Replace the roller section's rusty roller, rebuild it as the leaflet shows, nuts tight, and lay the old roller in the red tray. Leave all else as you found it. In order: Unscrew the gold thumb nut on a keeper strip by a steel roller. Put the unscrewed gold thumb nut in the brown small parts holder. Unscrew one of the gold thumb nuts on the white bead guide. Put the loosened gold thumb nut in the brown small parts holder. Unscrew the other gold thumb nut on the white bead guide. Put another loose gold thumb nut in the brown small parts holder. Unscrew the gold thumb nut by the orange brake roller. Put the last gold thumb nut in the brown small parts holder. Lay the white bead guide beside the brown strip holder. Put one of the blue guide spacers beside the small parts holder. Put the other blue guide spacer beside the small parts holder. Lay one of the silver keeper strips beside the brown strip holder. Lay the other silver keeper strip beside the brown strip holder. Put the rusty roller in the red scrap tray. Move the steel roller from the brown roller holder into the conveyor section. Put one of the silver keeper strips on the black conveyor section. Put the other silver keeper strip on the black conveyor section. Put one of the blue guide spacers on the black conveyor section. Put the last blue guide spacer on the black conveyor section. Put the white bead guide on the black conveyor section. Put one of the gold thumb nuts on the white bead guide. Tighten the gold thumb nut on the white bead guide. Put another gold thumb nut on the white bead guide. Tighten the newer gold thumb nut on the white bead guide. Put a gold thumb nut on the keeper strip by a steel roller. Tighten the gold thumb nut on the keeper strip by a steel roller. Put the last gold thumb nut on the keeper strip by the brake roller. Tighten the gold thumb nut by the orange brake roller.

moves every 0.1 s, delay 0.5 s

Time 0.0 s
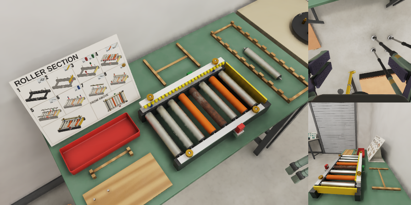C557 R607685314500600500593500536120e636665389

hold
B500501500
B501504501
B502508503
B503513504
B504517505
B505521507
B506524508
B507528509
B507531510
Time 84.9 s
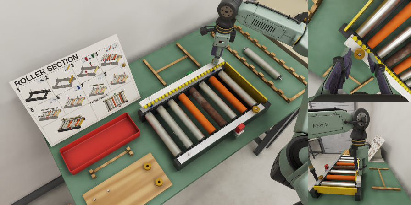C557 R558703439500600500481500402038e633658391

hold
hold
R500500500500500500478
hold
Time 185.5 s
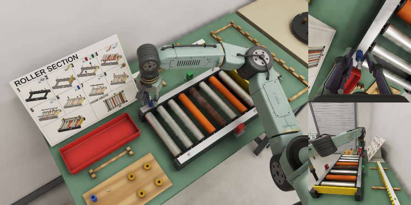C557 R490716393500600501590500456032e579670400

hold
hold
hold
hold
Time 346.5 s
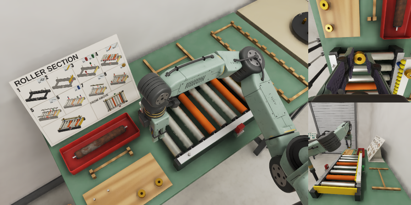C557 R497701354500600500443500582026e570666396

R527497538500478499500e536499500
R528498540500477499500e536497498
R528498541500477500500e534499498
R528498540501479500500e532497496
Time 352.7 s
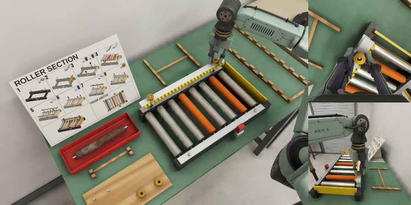C557 R558707439500600500586500449026e634660392

R500502499500530500500
R500502499500517500500
hold
hold
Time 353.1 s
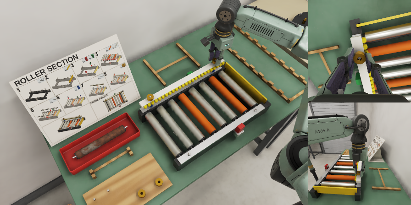C557 R558707439500600500528500404026e634660392

R500502499500501500514
R500502499500501500510
hold
hold
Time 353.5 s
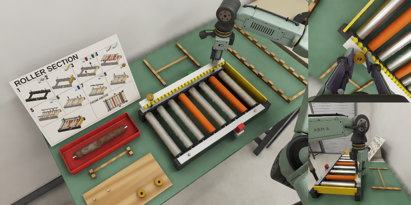C557 R558707439500600500482500402026e634658391

R500500500500498500500
R500500500500487500500
R500500500500474500500e501505502
R500500500500461500500
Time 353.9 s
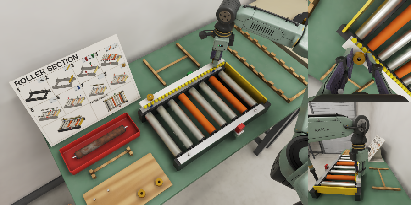C557 R558708439500600500481500402033e634658391

R500500500500452500500e501512505
R500500500500447500500
R499500500500447500500e500512505
R499500500500446500500
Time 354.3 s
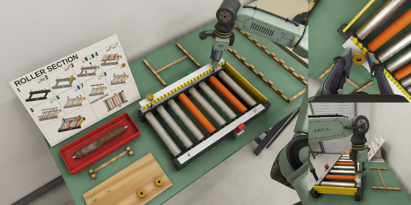C557 R558708439500600500489500401036e634659392

R500500500500447500500e499511505
R500500500500446500500
R500500500500447499500e498510504
R500501500500447499500e499501500
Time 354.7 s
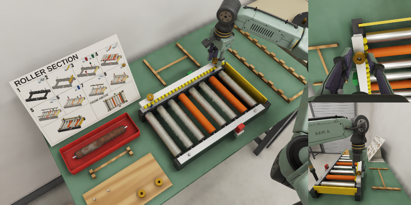C557 R558707439500600500554500416036e635663394

R500500500500447500500e500495498
R501499500500447500500
R501500500500448500500e500504502
R500501500500447500500e500495499
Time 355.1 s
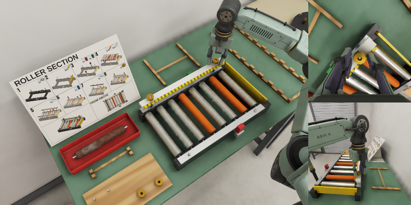C557 R558707439500600500598500482036e634669396

R500500500500446500500e500497499
R500500500500447500500
R499500500500447500500e499498500
R500500500500446500500e500494498
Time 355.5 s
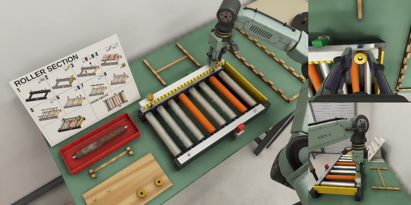C557 R558707439500600500580500560036e634670396

R501499500500445500500
R500501500500446500500e500501501
R499501500500447500500e500493498
R500499500501448500500
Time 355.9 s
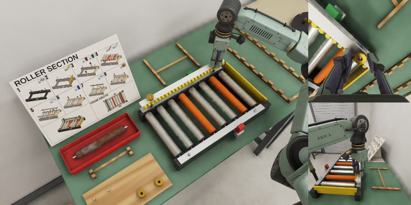C557 R558707439500600500512500599036e634671396

R500500500500447500500e500500500
R500501500500447500500e500494498
R501499500500447500500e500500500
R500499500500446500500
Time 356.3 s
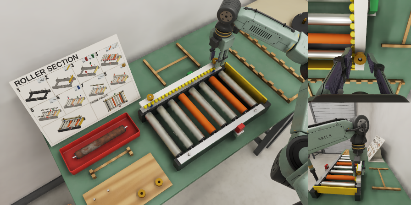C557 R558708439500600500435500576036e634670396

R500500500500449500500e499510504
R500501500500457500500
R500500500500469500500
R499500500500482500500e499501500
